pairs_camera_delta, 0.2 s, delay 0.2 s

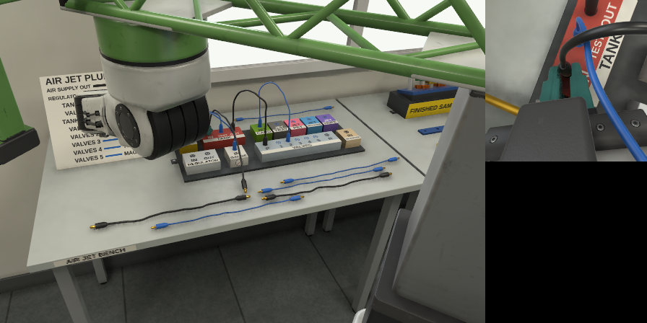R -129 -113 1356, 41 38 83, 74 40 -54, 15. Base. Camera 755, 2 -82 -57

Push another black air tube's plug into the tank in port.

position x=+0 y=+2 z=+2 rotation rx=+0.0 ry=+0.2 rz=-0.1 grip=-15 | base forward=+0 left=+0 turn_left=+0.0
